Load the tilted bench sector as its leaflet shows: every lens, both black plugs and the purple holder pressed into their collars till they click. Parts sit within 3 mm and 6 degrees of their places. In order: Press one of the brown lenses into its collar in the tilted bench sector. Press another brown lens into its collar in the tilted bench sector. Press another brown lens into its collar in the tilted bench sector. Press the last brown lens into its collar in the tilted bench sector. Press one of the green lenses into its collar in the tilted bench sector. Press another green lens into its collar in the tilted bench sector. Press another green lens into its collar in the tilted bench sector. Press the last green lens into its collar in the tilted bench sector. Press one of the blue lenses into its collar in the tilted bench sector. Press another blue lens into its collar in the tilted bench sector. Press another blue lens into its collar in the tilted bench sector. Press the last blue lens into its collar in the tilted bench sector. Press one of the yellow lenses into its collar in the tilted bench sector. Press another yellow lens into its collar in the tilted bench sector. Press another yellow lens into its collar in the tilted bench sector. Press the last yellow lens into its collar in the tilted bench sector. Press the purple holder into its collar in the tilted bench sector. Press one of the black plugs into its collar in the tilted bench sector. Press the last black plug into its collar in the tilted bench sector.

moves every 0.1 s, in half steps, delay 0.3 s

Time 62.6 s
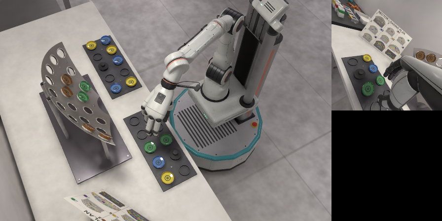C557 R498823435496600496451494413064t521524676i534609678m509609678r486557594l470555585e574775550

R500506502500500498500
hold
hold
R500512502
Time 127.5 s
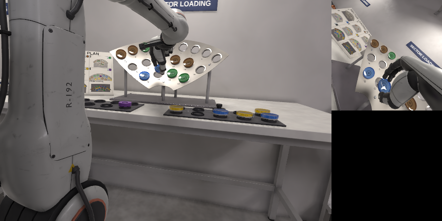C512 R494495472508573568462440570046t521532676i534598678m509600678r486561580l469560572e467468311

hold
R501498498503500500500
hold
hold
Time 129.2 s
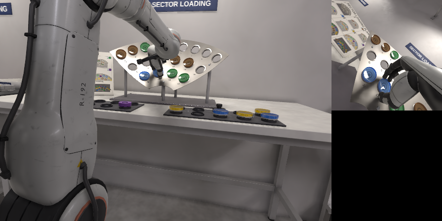C512 R492501485509568573463434565046t522532676i534598678m509599677r486561580l469560572e469469320

R500500500t501510498i499495499m500495499
R500498500t500499500i500501500m501500500
Rt500499500i500501500m500501500
R500500497t500499500i500502500m500502500
Rt500499500i500502500m500502500
Rt500496500i500505500m500504500r500499502l500499502
Rt500497500i499504500m500505500r500500505
R501496496t500498500m500503500r500499506l501497507
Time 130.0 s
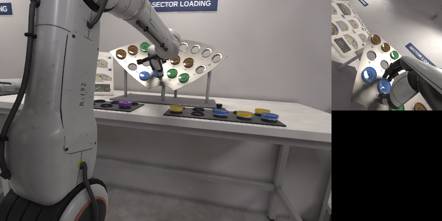C512 R492501485509567573462434565052t521529677i535601678m509602678r486561580l469560572e469469320

R500482482499502502500t500496500i499504500m500504500r500499504l501499504
R501468462497506503500t500497500i500504500r500496506l501498507
R513460438492514506500t500498500r500498506l501499506
R529466425487520510500r500499506l501498504
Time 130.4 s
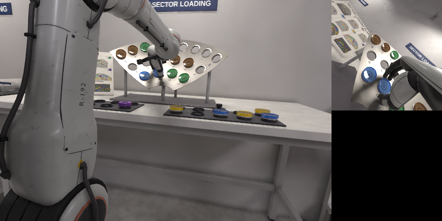C512 R492500483509568573463434566060t521526677i534606678m509607678r486560586l469557578e469469318

R541474420485522511500r500500503l500500502
R548486423484524513500r500500502l500500501
R553494427483528514500
R558500431481530513500
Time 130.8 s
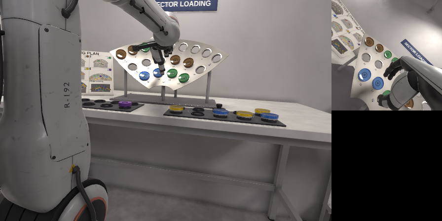C512 R496493470513573568474437573064t521524677i534609678m509609678r486557592l470555583e465468308

R559506435479530513500
R560508438479530513500
R558510439480530515500
R560512441480530515500
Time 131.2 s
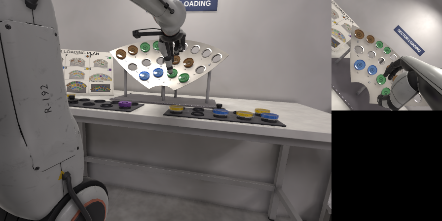C512 R509493452517583553500446584064t521524677i534609678m509609678r486557594l469556584e460468297

R561516442479530513500
R560518443479530513500
R560522443479530513500
R562524445479530513500
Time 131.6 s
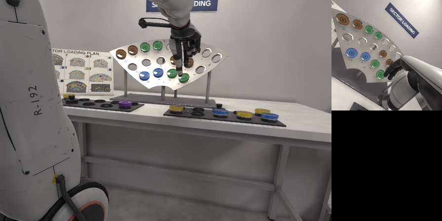C512 R522497439516591538525459588064t521524677i534609678m509609678r486557594l469556584e458468295

R564528444479528513500
R567534444479528513500
R567540444479530513500
R567546444480530512500
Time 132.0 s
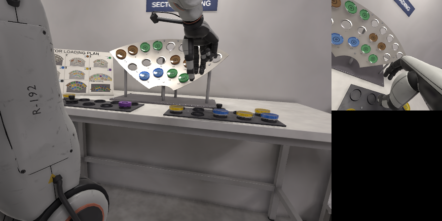C512 R533501427513596524545473585064t521524677i534609678m509609678r486557594l469556584e458468297

R563556446481526513500
R557564454483522512500
R538560469486516507500
R518548484492510504500
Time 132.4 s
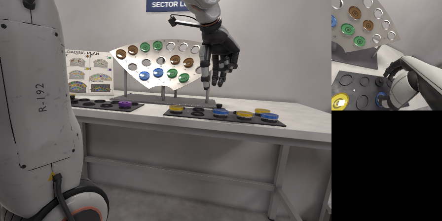C512 R549512413504600507566492574064t521524677i534609678m509609678r486557594l469556584e462468303

R505528494
hold
hold
R498512499
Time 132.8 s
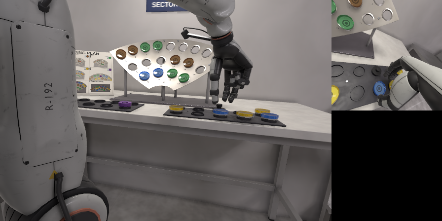C512 R554522408500600501573500569064t521524677i534609678m509609678r486557594l469556584e464468305

R497526500498500499500t500503500i500497500m500497500
R499532502t500505500i500495500m500495500
R500530500t500505500i500495500m500495500
R498526499t500504500i500495500m500495500
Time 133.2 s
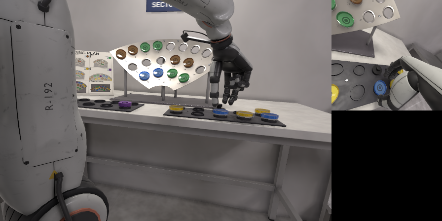C512 R554526408500600500573500569063t521524677i534608678m509609678r486557594l469556584e464468305

R498520499t500504500i500495500m500495500
Rt500504500i500495500m500495500
R501502498t500500499i500499500m500499500
Rt501514498i499494499m500494498r500500498l501500499
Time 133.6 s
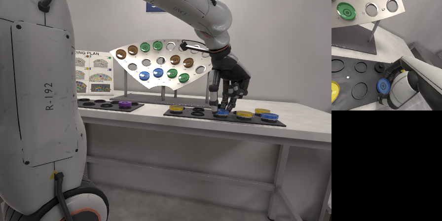C512 R554532408501600500573500569051t521529677i534602678m509602678r486557594l469556584e464468305

Rt502529493i498487497m500488495r500500496l501501496
Rt503539489i498482495m499483494r500500496
Rt503537489r500500496l501501496
Rt503538489i498480495m499481494r500500496l501501497
Rr500501496l500501497
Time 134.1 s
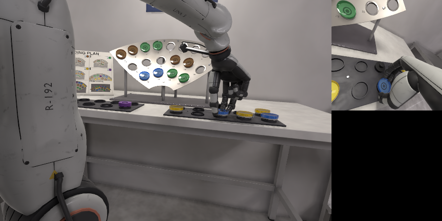C512 R554532408501600500573499569047t522531676i534600678m509600678r486557592l470556583e464468305

R498494499m500481494r500501496l500501497
R497476500503500500500
R497450503507502498500r499501496l500501497
R493424515514506496500
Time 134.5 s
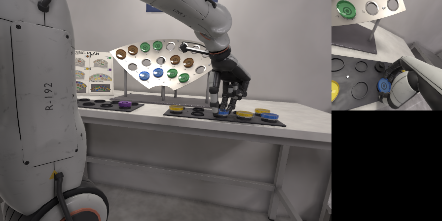C512 R554532408501600500573499569046t521532676i534599678m508600678r486558586l470558578e464468305

R484410528521508494500r499501497l500501497
R477410543525510492500
R475412552529512493500r500502498
R473418558532512493500
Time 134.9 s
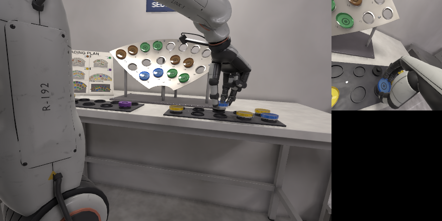C512 R553519411503600508575493566046t521532676i534599678m509599678r486559582l469559574e462468302

R470424561533512491500
R469430565535512493500
R469434565535512493500
R472440565536514491500
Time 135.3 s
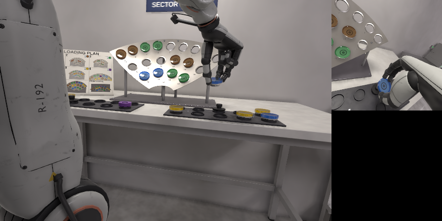C512 R548503422509596526579477557046t521532676i534599678m509599678r486560580l469559572e460468300

R472442568536514491500
R472448571533512491500
R474450572533512491500
R476452576533512491500
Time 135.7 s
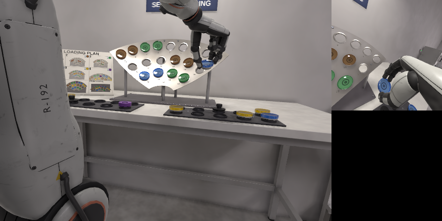C512 R542487438519586548582459540046t521532676i535599678m509599678r486560580l469559572e461468299

R474452585536512491500
R477456590533512491500
R480460596532512493500
R490470596529510493500
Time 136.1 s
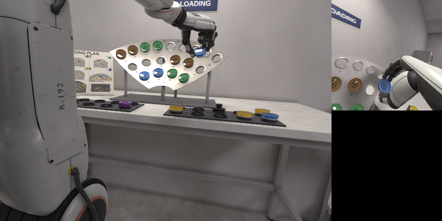C512 R537475455529570565582447521046t521532676i535599678m509599678r486560580l469559572e464468305

R499484592525510492500
R505498575519508493500
R512508549514504496500
R512506523
